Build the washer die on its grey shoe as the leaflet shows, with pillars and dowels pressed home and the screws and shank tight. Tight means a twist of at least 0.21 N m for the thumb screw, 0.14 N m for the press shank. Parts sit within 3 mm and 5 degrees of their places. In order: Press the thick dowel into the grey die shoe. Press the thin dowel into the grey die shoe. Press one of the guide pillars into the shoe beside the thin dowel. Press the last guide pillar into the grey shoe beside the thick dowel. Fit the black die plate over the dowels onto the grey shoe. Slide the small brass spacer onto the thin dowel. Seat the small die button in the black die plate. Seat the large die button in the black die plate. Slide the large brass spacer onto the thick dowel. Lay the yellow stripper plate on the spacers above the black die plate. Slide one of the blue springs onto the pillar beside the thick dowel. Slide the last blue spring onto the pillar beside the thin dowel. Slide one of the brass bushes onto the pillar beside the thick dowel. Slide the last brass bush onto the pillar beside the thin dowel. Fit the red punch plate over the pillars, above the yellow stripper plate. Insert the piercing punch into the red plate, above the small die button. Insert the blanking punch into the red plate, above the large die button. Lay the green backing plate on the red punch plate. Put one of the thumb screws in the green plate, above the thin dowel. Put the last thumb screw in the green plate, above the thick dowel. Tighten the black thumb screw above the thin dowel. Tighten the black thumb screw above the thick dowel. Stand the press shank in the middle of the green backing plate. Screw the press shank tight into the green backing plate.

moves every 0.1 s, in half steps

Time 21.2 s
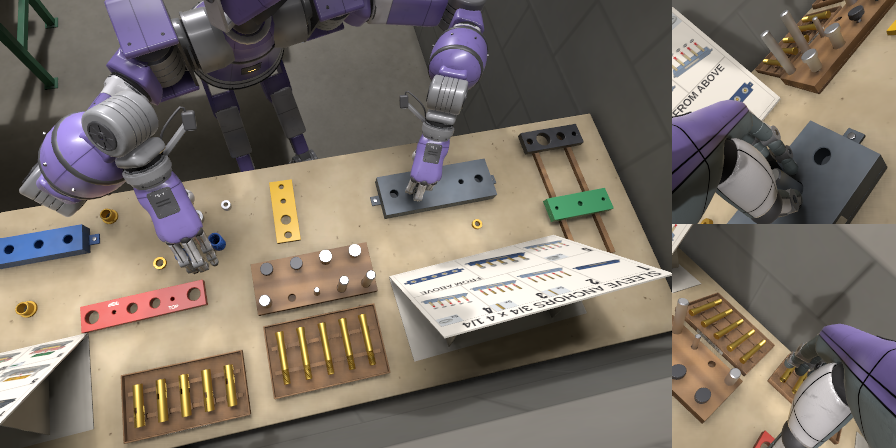C572 R452667299500600500541500409096t515488623i521606624m504606625r487607622e388670322 L559715344502600493519506598023t516471624i524437624m505430627r490458560e585680442

Li499484501r500501506
Li499494501m501499499r500501505
Lt499502500
L500492500
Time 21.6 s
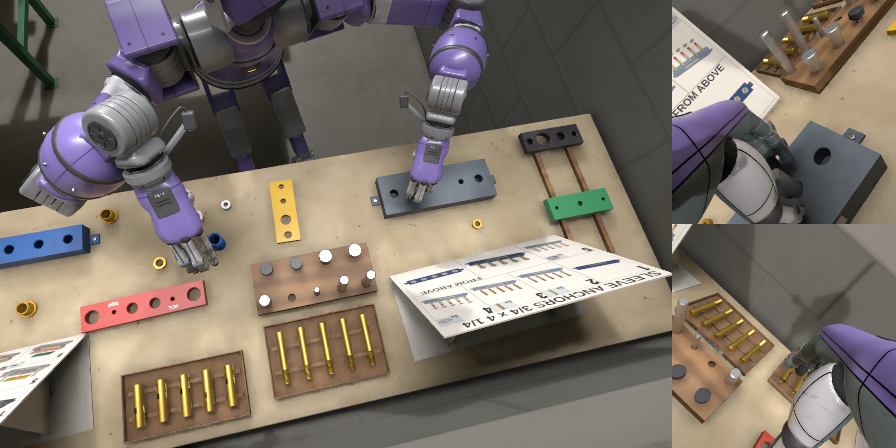C572 R452667299500600500541500409096t515488623i521606624m504606625r487607622e388670322 L559715345502600493519506598036t515478624i523427625m506428625r490460565e585680442

L500478500503500501500i500501500
L501460497506500501500
L501446494508500502500
L492442486508500502500
